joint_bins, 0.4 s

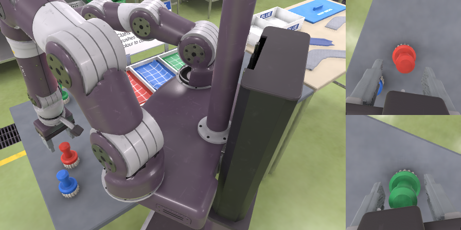R joints -3 73 10 48 0 31 1, 669 -155 67, 30 2 -95, 5 -100 0, 62. L joints -15 23 34 110 -2 0 2, 404 97 130, 20 -5 -98, -26 -97 0, 62. Torso joints 780. Base. Camera -134 427 758, 29 -65 -70, -91 -42 1

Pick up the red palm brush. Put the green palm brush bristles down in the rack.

128 131 127 125 128 129 128 170 127 126 131 126 126 128 131 167 128 128 128 128
